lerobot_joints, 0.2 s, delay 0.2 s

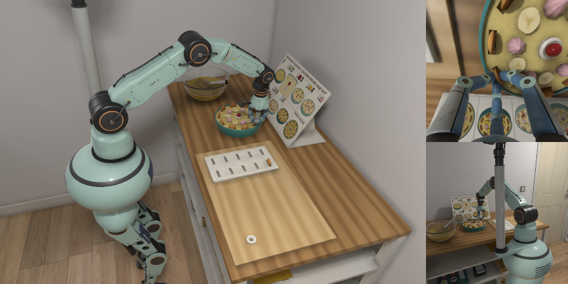R joints -10 53 68 1 56 -55, 622 114 65, -1 3 -100, 43 90 2, 9, tips 0 -12 146, 12 7 148, -10 5 147. Torso joints 320. Base. Camera 104 -980 921, 21 74 -63, 96 -27 0
{"j1.pos": -9.6, "j2.pos": 52.8, "j3.pos": 67.6, "j4.pos": 1.4, "j5.pos": 55.8, "j6.pos": -55.5, "grip.pos": 6, "thumb_x.pos": 0.0, "thumb_y.pos": -11.6, "thumb_z.pos": 146.1, "index_x.pos": 12.4, "index_y.pos": 6.9, "index_z.pos": 148.0, "middle_x.pos": -9.7, "middle_y.pos": 5.3, "middle_z.pos": 146.8, "t1.pos": 319.6, "forward.pos": 0.0, "left.pos": 0.0, "turn_left.pos": 0.0}

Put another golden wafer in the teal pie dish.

{"j1.pos": -9.6, "j2.pos": 52.9, "j3.pos": 67.5, "j4.pos": 1.4, "j5.pos": 55.8, "j6.pos": -55.5, "grip.pos": 17, "thumb_x.pos": 0.0, "thumb_y.pos": -20.8, "thumb_z.pos": 146.7, "index_x.pos": 17.0, "index_y.pos": 9.9, "index_z.pos": 147.0, "middle_x.pos": -17.7, "middle_y.pos": 9.8, "middle_z.pos": 146.5, "t1.pos": 319.6, "forward.pos": -0.1, "left.pos": -0.2, "turn_left.pos": 0.0}
